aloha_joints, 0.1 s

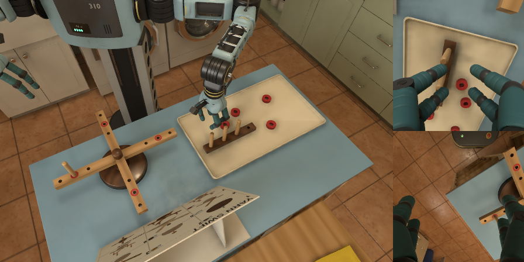R joints 92 43 -64 109 -78 115 160, 411 -157 1106, 0 0 -100, 0 100 0, 112, tips 19 -66 131, 19 66 131, -19 66 131, -19 -66 131. L joints 85 96 -86 118 90 -89 68, 364 422 948, 0 -1 -100, -70 -71 0, 29, tips 19 23 131, 19 -23 131, -19 -22 131, -19 22 131. Torso joints 683. Base. Camera 903 401 1689, -55 -3 -83, -6 100 1
[1.491, 1.679, -1.501, 2.067, 1.577, -1.551, 1.181, 0.26, 0.019, 0.023, 0.131, 0.019, -0.023, 0.131, -0.019, -0.022, 0.131, -0.019, 0.022, 0.131, 1.609, 0.746, -1.113, 1.909, -1.369, 2.014, 2.786, 1.00, 0.019, -0.066, 0.131, 0.019, 0.066, 0.131, -0.019, 0.066, 0.131, -0.019, -0.066, 0.131, 0.683, 0.000, 0.000, 0.000]

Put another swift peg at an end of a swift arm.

[1.498, 1.794, -1.516, 1.987, 1.578, -1.547, 0.987, 0.26, 0.019, 0.022, 0.131, 0.019, -0.022, 0.131, -0.019, -0.022, 0.131, -0.019, 0.022, 0.131, 1.615, 0.741, -1.111, 1.903, -1.365, 2.020, 2.787, 1.00, 0.019, -0.066, 0.131, 0.019, 0.066, 0.131, -0.019, 0.066, 0.131, -0.019, -0.066, 0.131, 0.680, 0.000, 0.000, 0.000]
